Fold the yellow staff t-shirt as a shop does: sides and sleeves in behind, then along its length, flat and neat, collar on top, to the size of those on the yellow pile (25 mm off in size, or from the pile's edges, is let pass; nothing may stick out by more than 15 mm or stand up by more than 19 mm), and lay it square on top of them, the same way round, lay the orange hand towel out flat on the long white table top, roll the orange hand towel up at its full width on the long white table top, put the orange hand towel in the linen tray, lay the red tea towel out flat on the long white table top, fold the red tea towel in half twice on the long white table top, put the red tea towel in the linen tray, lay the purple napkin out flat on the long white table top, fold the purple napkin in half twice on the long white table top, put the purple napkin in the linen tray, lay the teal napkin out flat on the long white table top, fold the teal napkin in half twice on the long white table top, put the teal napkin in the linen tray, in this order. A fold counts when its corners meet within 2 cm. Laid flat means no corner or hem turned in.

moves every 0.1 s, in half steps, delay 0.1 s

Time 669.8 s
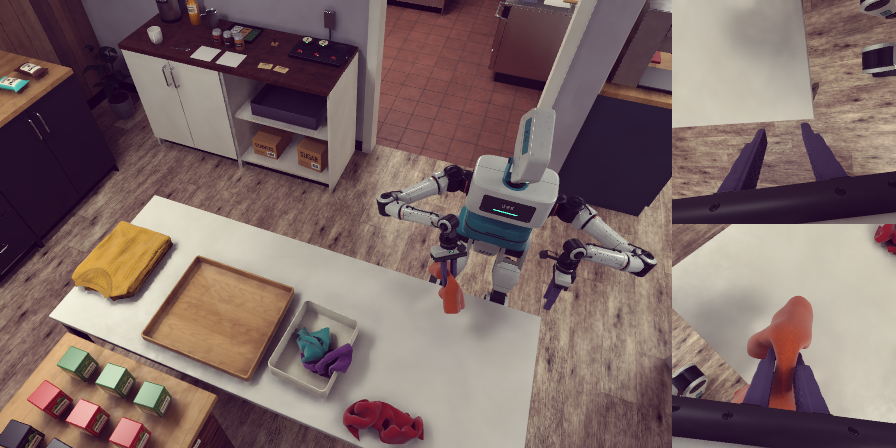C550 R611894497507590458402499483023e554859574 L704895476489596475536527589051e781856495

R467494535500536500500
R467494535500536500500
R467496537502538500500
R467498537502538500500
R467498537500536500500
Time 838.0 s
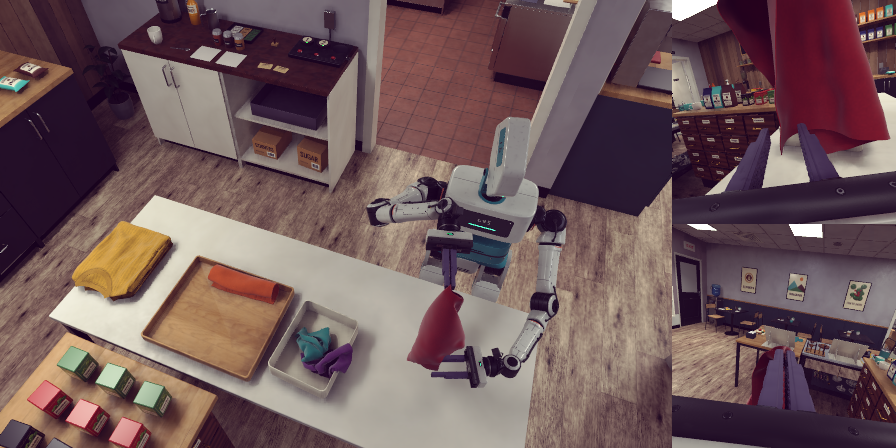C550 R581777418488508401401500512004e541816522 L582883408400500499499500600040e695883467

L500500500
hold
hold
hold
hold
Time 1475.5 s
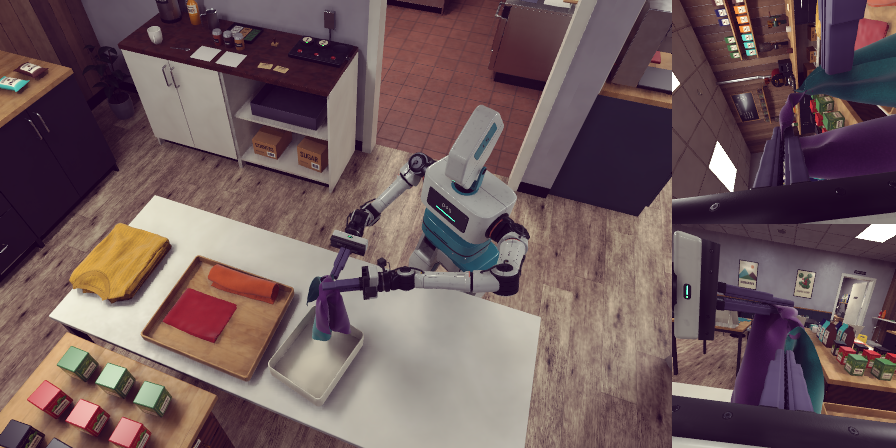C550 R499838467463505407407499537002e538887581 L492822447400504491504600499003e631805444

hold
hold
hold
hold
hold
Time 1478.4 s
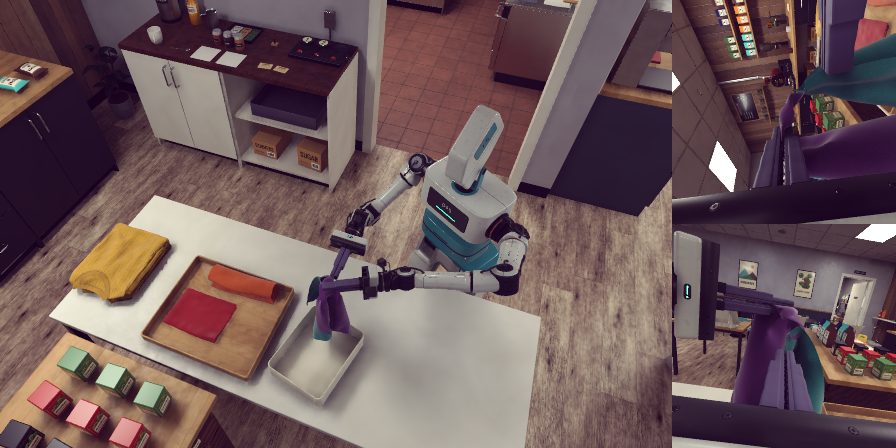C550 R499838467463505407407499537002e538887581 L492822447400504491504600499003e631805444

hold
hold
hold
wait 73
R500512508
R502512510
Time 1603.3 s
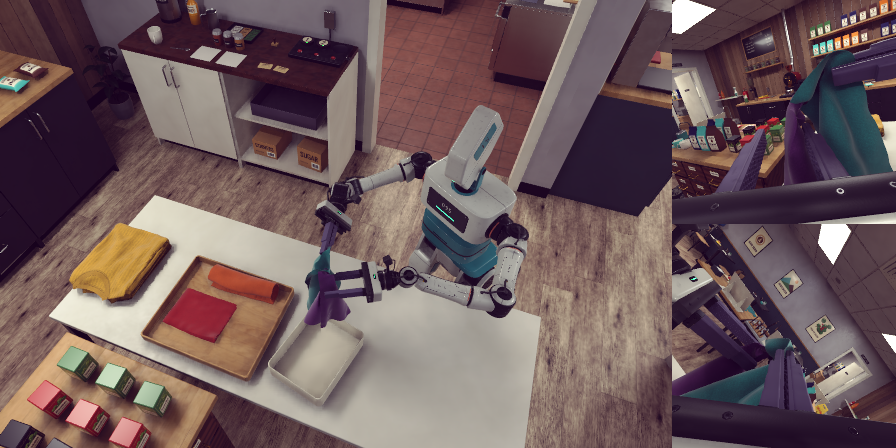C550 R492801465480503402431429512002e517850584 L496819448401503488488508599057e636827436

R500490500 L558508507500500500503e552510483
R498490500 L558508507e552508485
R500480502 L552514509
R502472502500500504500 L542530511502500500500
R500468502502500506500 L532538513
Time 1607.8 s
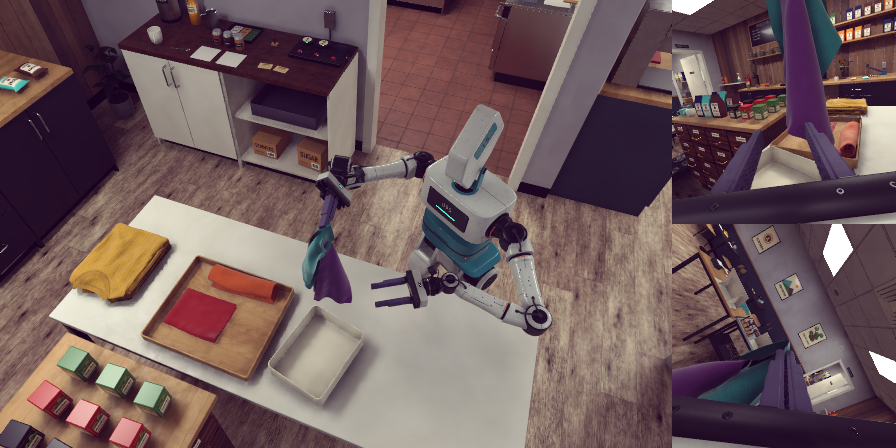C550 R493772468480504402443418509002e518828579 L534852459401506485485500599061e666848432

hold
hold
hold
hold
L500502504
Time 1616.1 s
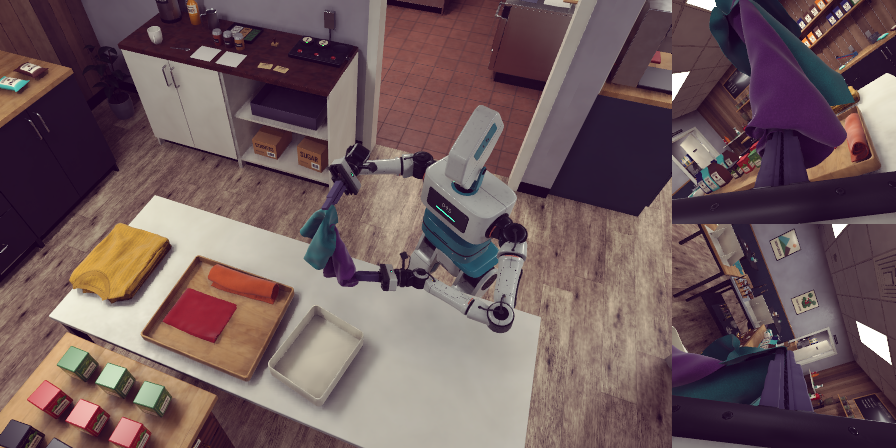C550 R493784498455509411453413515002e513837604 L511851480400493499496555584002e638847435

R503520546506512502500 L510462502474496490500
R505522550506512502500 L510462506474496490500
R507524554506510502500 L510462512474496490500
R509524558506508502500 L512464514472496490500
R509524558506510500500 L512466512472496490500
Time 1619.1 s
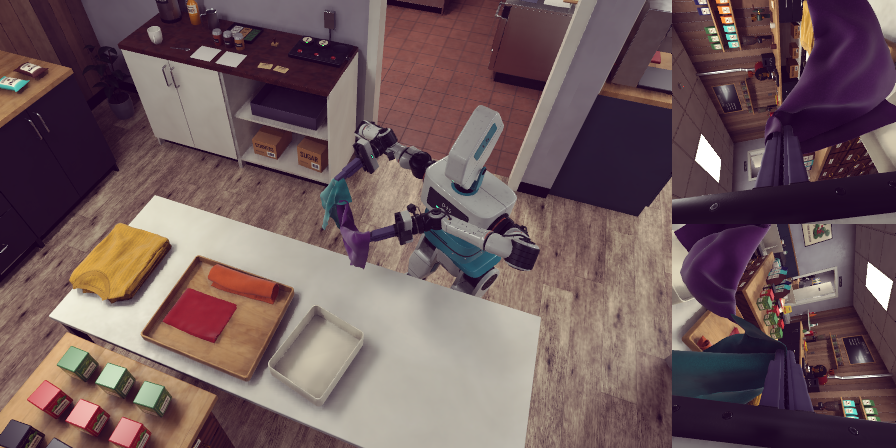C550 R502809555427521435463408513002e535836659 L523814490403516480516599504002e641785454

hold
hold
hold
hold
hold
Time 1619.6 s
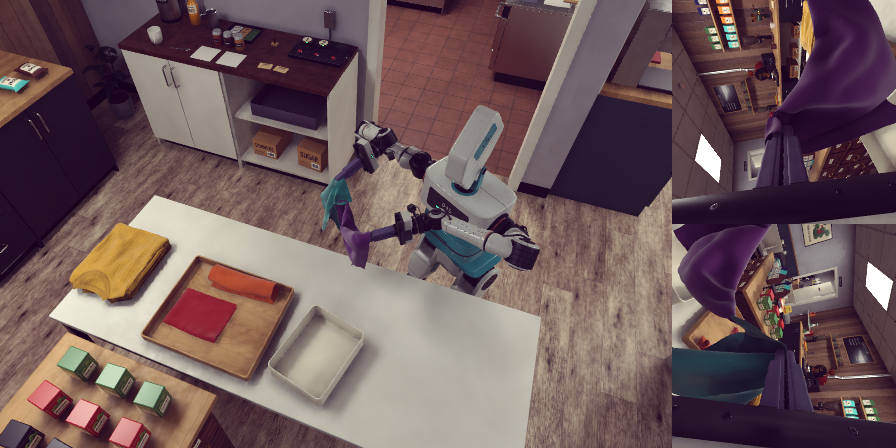C550 R502809555427521435463408513002e535836659 L523814490403516480516599504002e641785454

hold
hold
hold
hold
hold
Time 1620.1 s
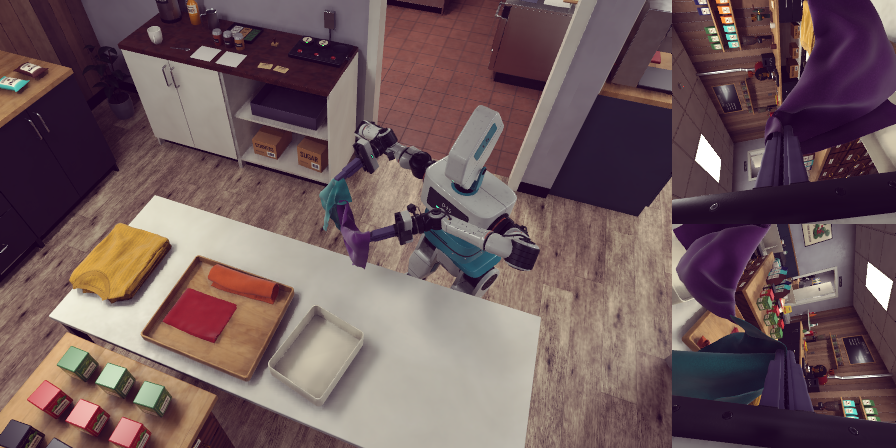C550 R502809555427521435463408513002e535836659 L523814490403516480516599504002e641785454

hold
hold
hold
hold
hold
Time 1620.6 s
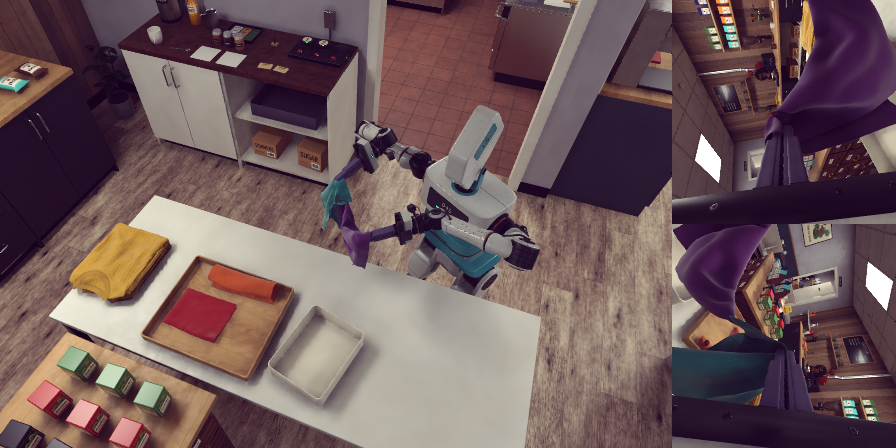C550 R502809555427521435463408513002e535836659 L523814490403516480516599504002e641785454

hold
hold
hold
hold
hold
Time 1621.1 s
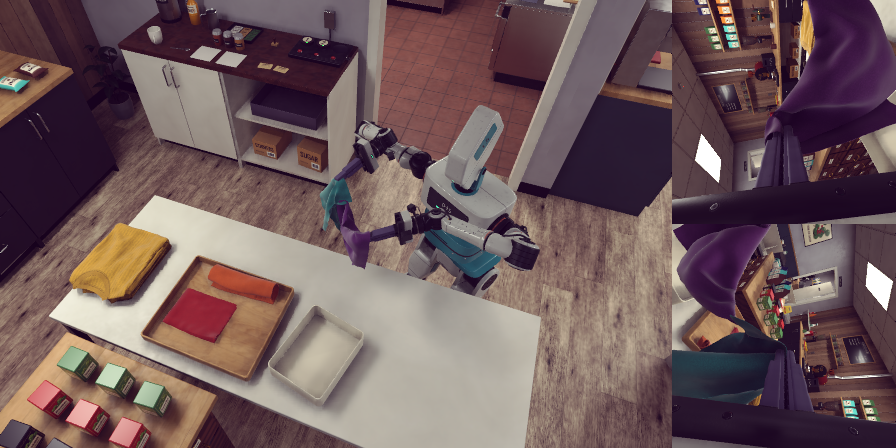C550 R502809555427521435463408513002e535836659 L523814490403516480516599504002e641785454

B500500506
B501500518
R500500498 B502500533
R500500496 L502500496 B502500546
B502500556
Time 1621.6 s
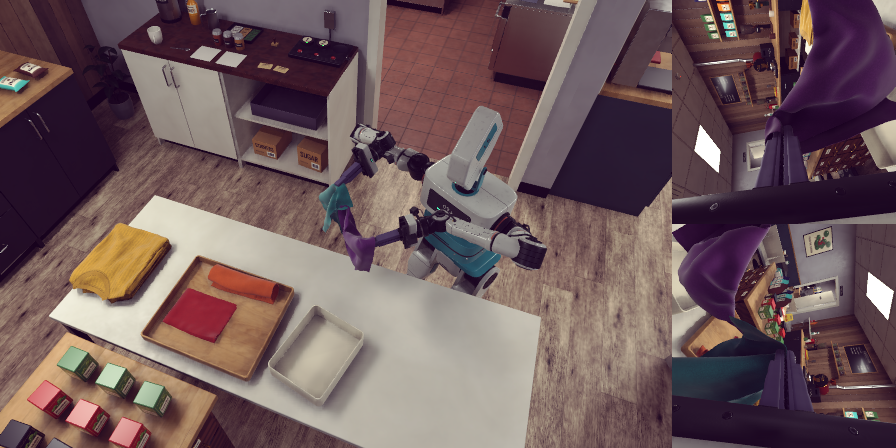C550 R503809542433521429462408509002e526836649 L530814479406516471515599506002e651785454

B503500564
R502500498 B504500569
L500500498 B504500572
B503501572
B503501569
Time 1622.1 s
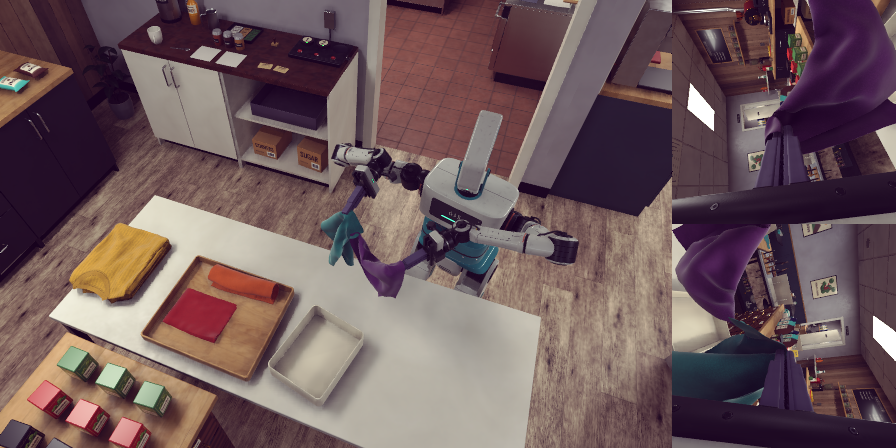C550 R512809506454521414461408499002e506837614 L555814453416516448513599509002e678785460

B503500563
B502500554
R498500502 B502500543
L500500502 B502500531
R498500502 L498500502 B501500517
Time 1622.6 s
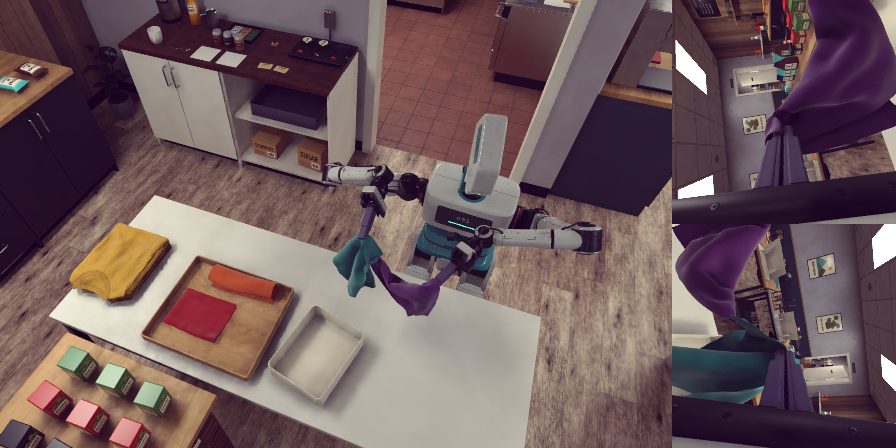C550 R525809483471521407462408492002e498837588 L577814438428516433511599512002e696785469

R496500502
hold
hold
hold
hold
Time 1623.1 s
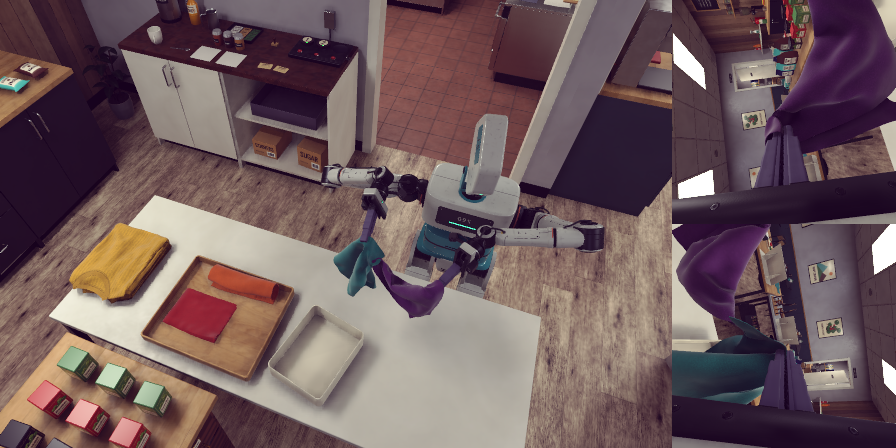C550 R525809483472521406462408491002e498836588 L578814438428516432511599512002e697785470

hold
hold
hold
hold
hold
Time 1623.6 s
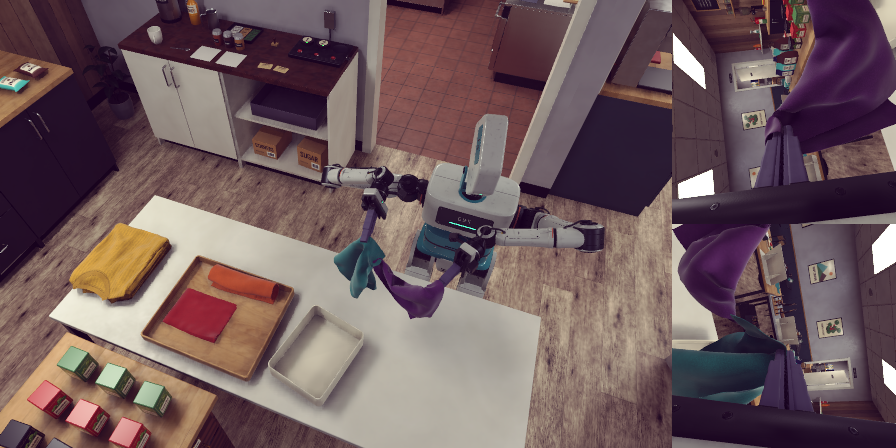C550 R525809483472521406462408491002e498836588 L578814438428516432511599512002e697785470

hold
hold
hold
hold
hold
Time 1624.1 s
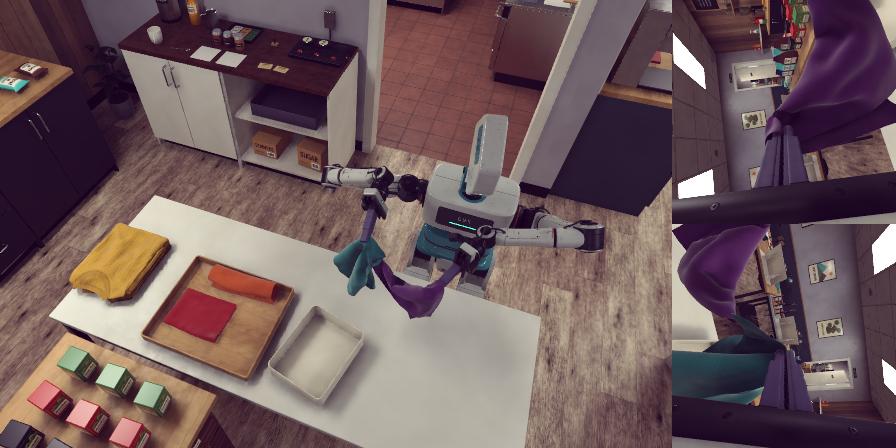C550 R525809483472521406462408491002e498836588 L578814438428516432511599512002e697785470

hold
hold
hold
hold
hold
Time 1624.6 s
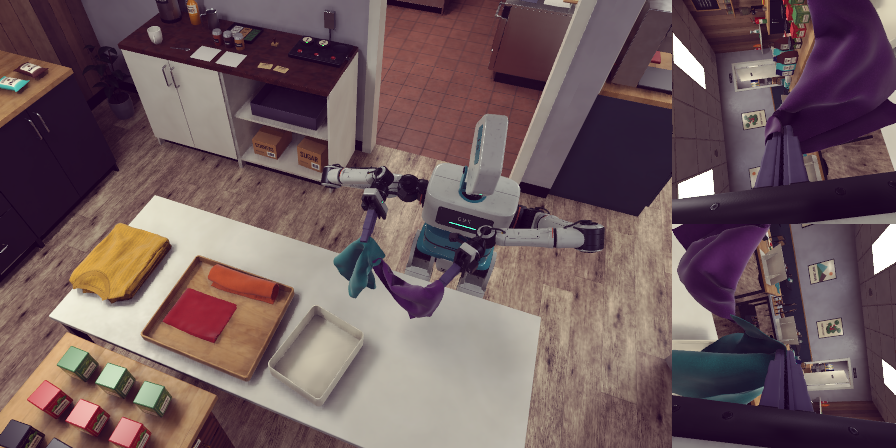C550 R525809483472521406462408491002e498836588 L578814438428516432511599512002e697785470

hold
hold
hold
hold
hold
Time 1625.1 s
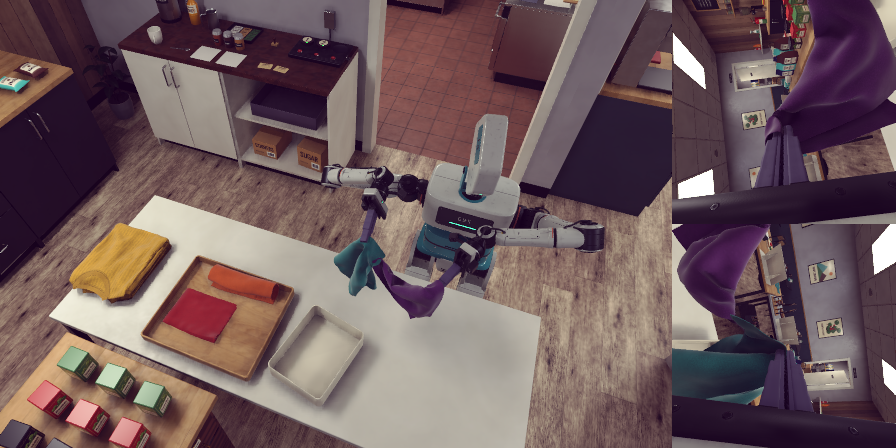C550 R525809483472521406462408491002e498836588 L578814438428516432511599512002e697785470

hold
hold
hold
hold
hold
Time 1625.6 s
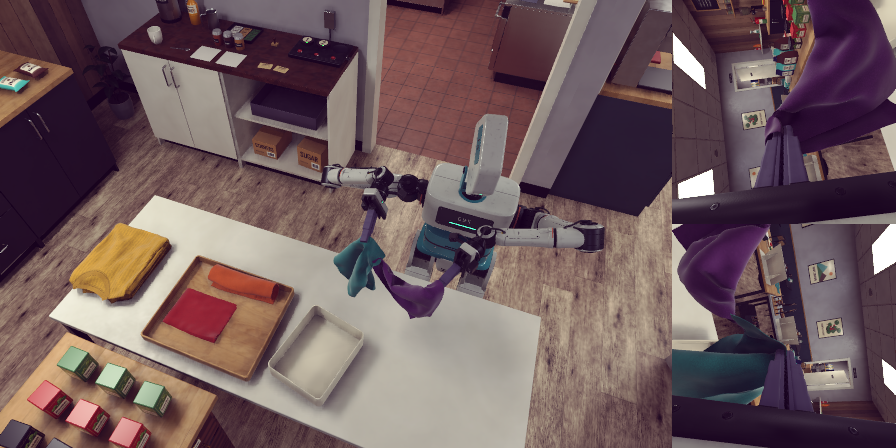C550 R525809483472521406462408491002e498836588 L578814438428516432511599512002e697785470

hold
hold
hold
hold
hold
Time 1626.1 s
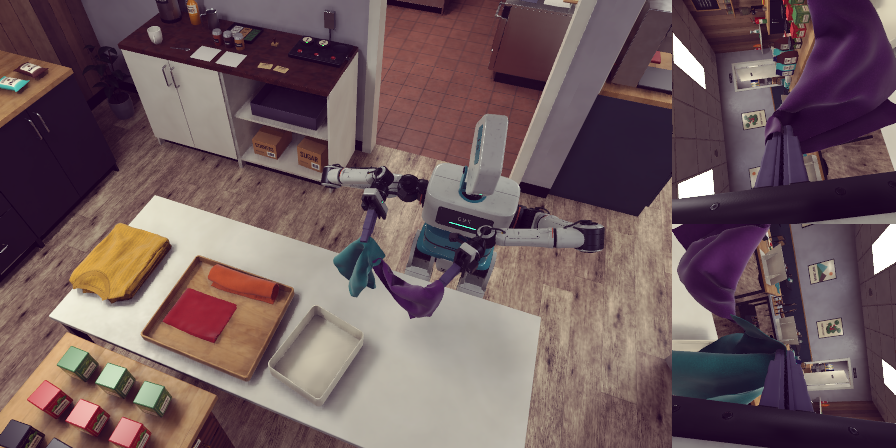C550 R525809483472521406462408491002e498836588 L578814438428516432511599512002e697785470

hold
hold
hold
hold
hold
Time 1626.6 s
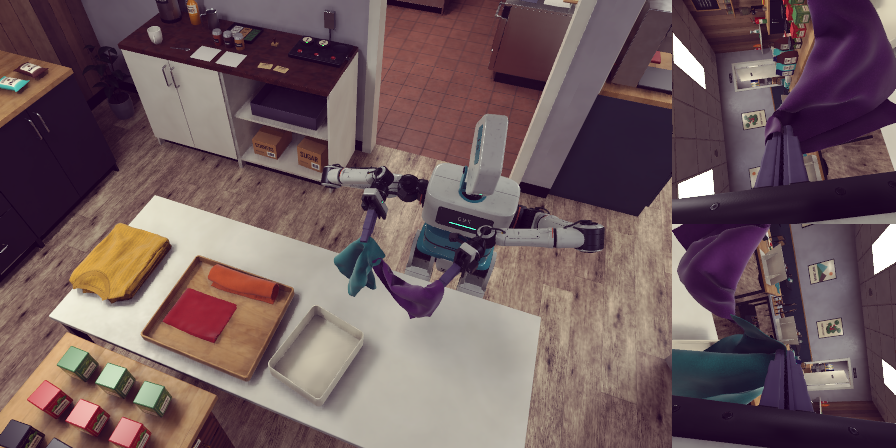C550 R525809483472521406462408491002e498836588 L578814438428516432511599512002e697785470

hold
hold
hold
hold
hold
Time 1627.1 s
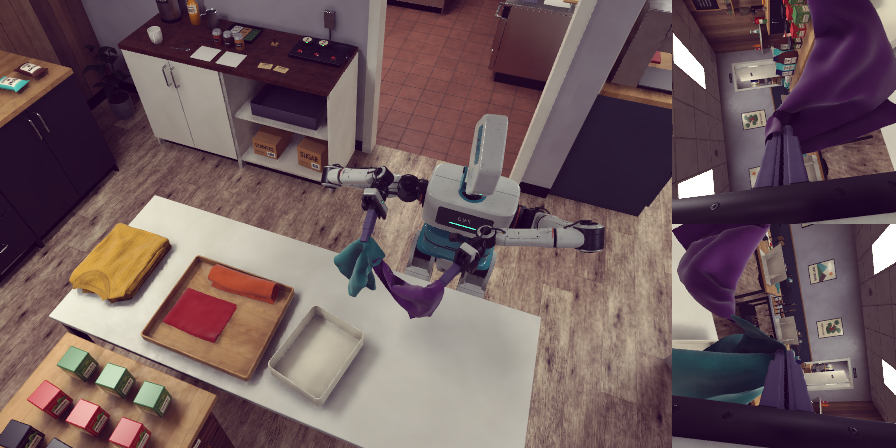C550 R525809483472521406462408491002e498836588 L578814438428516432511599512002e697785470

hold
hold
hold
hold
R498508504510496498500 L502498502504500496500
R496514510520490496500 L504494506506500492500
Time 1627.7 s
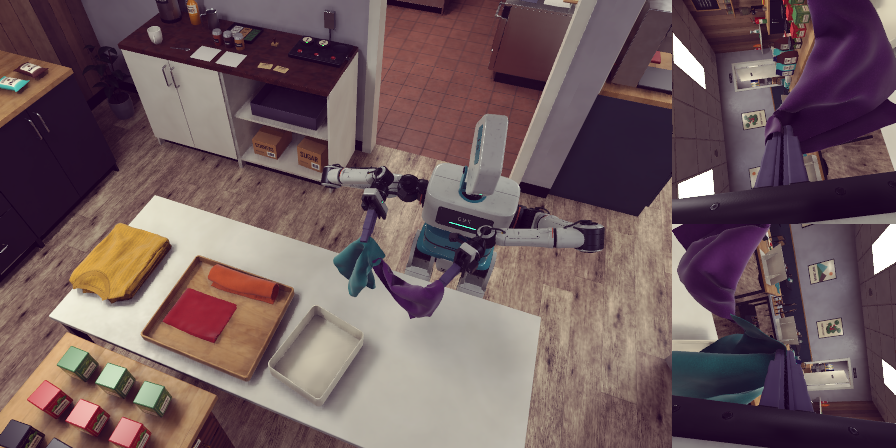C550 R525810483472522406462408490002e498836588 L578815438429517432512599512002e697785470

R494516514524488496500 L504492508508498490500
R496516514524490494500 L504492508508498490500
R496516512524490494500 L504494506508500490500
R496520514524490496500 L506494506510500490500
R502532528526490498500 L508492510510498490500
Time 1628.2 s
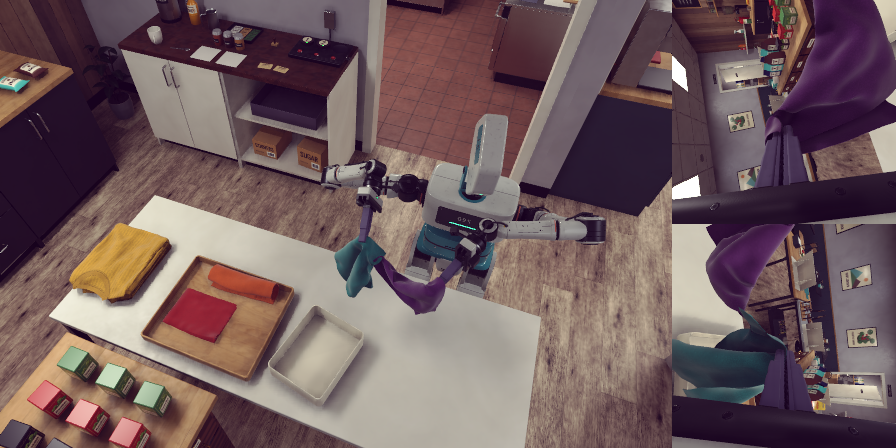C550 R524814486484543411459415466002e497836585 L579813440431528433521596520002e698780475

R507542542528492498500 L508494512510498488500
R507546548530492497500 L510494512512498488500
R507548548532492497500 L510494510512498490500e500484518
R507550550532492499500 L510494510512496490500
R507550550530492499500 L510496512512496488500
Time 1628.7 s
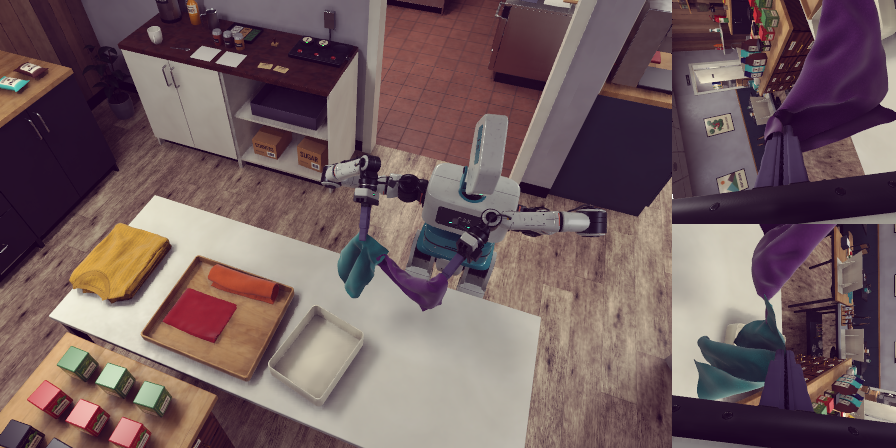C550 R525826498492566425461429441002e498834589 L582811443436542436530591530002e698776479

R507548550530492497500 L510494512512498488500
R509548544528492498500 L512496508512498490500
R516552512518494500500 L514500498510498490500
R526554478506498502500 L516508488510498490500
R529554462500498502500 L518512482510498492500
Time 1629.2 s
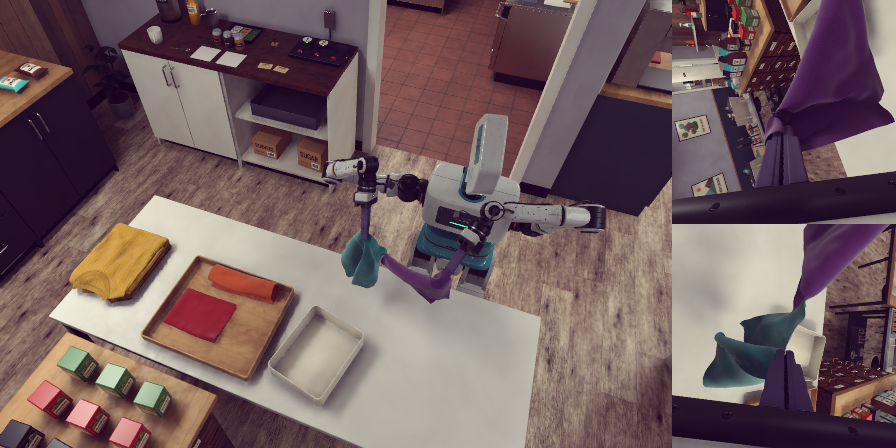C550 R529839506496580441465443425002e498835590 L585810445443555439538583540002e698776480

R529552460498498502500 L518510480510496492500
R527552462498498502500 L518508482510496492500e500502498
R527552462498498502500 L516508484510498492500
R525550462498498502500 L518510482510498492500
R525552464500498504500 L518510482510496492500
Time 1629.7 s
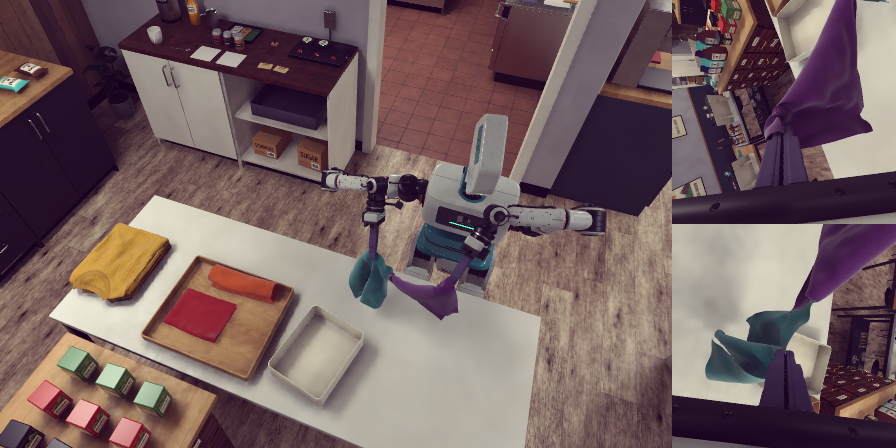C550 R536854495496580440468442425002e497840582 L590812440449565444544576548002e698778478

R527552464500498502500 L518510482508496490500
R527552464498498502500 L518510484508498490500
R525552464498498502500 L518510484510498492500
R525552464498498502500 L518508484510496492500
R525552462498498502500 L518508482510496492500
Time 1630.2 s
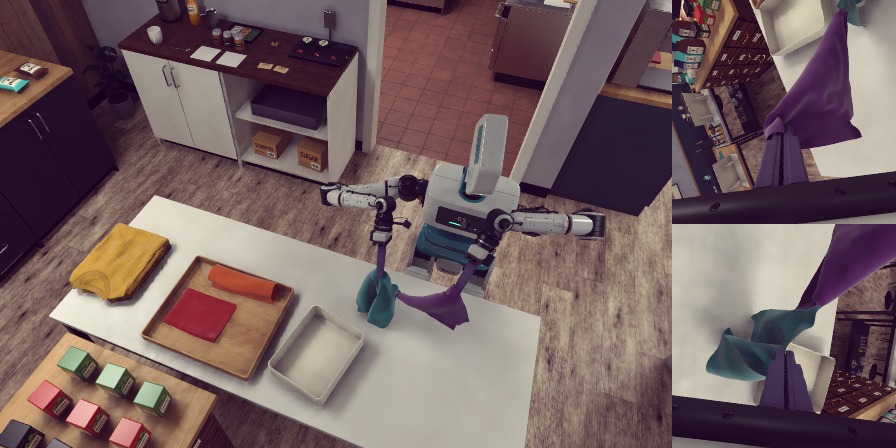C550 R544869485495579439470441425002e497849569 L595815435456574449548567556002e696779475

R525552462498498504500 L516510484510498492500
R521550458498498504500 L514514484510498492500
R517546454498498504500 L510516482510498492500
R513546454498496504500 L508518482510498492500
R513544454496496504500 L510518482508496492500e486502496
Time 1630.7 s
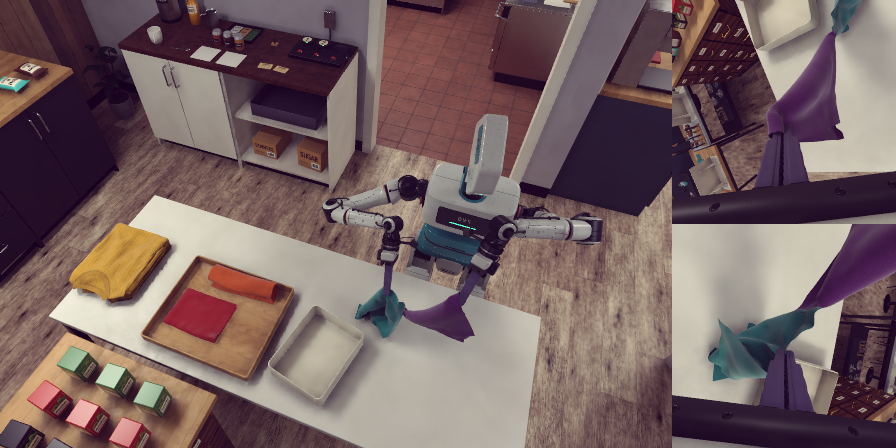C550 R549883473493578438474439425002e501859558 L598818430463582456552557563002e693782472

R515544456 L510516482508496492500e486502496
R515544456496498504500 L510516484510498492500e486506492
R513546454496498504500 L510518482510498494500e484508492
R513546454496496504500 L510516482510498494500
R513544454 L510516482508498492500
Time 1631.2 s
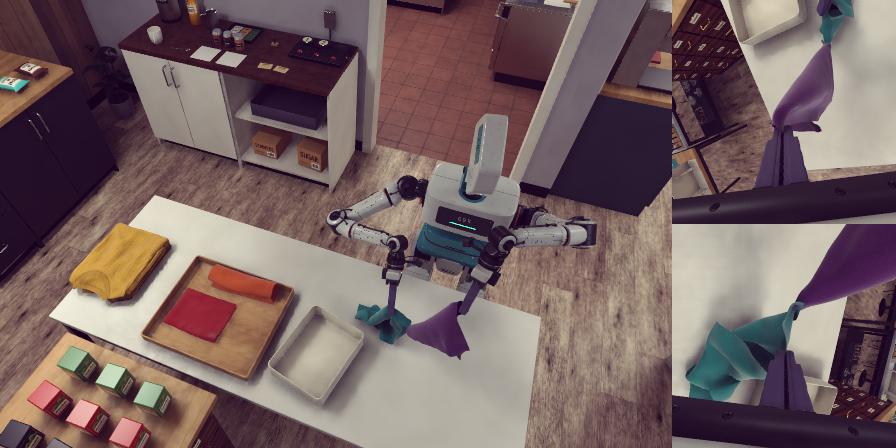C550 R553895460492576436478436427002e506868550 L601823425470588463554548569002e689783471

R515544454496498504500 L510516482508498492500
R515544456496498504500 L510516482510496492500
R515544456496496504500 L510518484510498494500
R507538456 L504516486508498494500
R499532454498500502500 L502514488506500496500
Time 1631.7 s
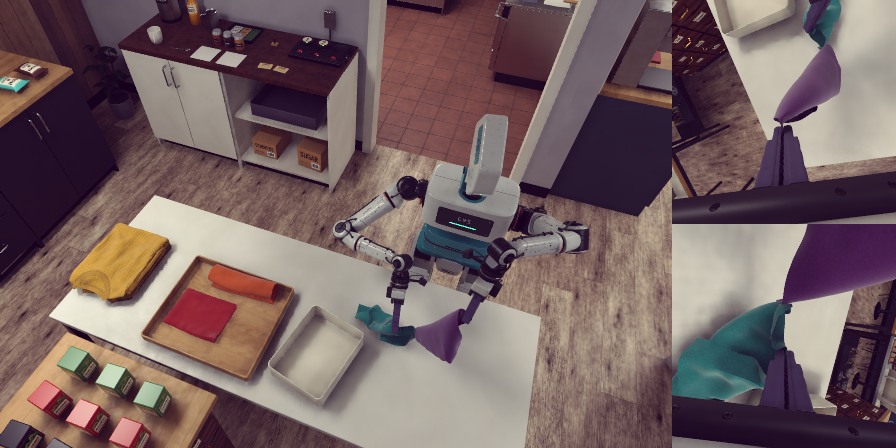C550 R557908447491574434482433428002e512874544 L604827420477593470556538574002e683786468

R497528454498500504500 L500514488506500496500
R497528454498500504500 L500512486506500496500
R497530454498500504500 L500514488506500496500
R495530454 L500514488504500496500
R495530454498500504500 L500514488504500496500
